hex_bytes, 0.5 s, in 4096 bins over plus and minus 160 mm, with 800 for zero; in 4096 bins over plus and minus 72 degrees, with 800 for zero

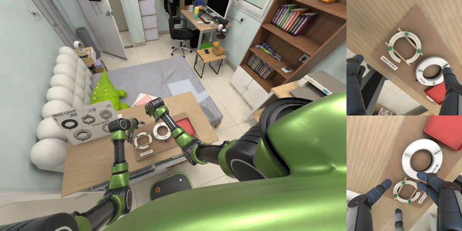R -154 799 478, 1 100 0, 78 0 -63, 50, tips 0 -34 145, 12 33 147, -12 33 147. L -263 799 354, 0 100 0, 48 0 88, 126, tips 0 85 140, 12 -84 141, -12 -84 141. Base. Camera 1791, 0 85 53, 100 0 0

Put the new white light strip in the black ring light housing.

7F87FFA4B8008008009A88008008008008008008008008008027F9A48800800800000800800800800800800800800800800800800
